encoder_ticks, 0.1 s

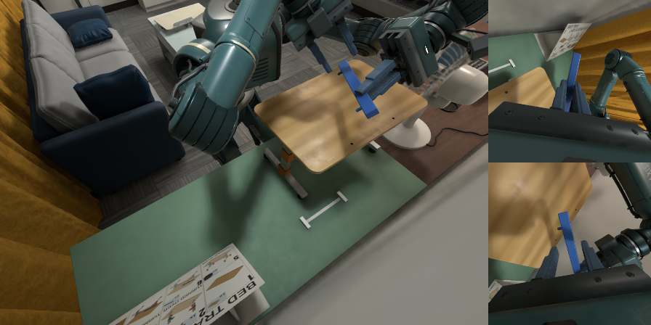R joints 121 41 -62 126 -82 99 -36, 350 -101 423, 64 21 -74, 58 50 64, 44. L joints 89 -4 -45 63 -71 86 19, 432 -168 413, -33 -80 -51, -65 -20 74, 13. Torso joints 355. Base. Camera 445 -571 697, -34 43 -83, 82 57 -4
3419,2517,1342,3487,1113,3180,1641,44,3056,1997,1540,2767,1239,3024,2262,13,355,0,0,2048

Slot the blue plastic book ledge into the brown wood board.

3456,2518,1373,3470,1168,3212,1643,44,3061,2005,1525,2770,1226,3055,2182,0,355,0,0,2048
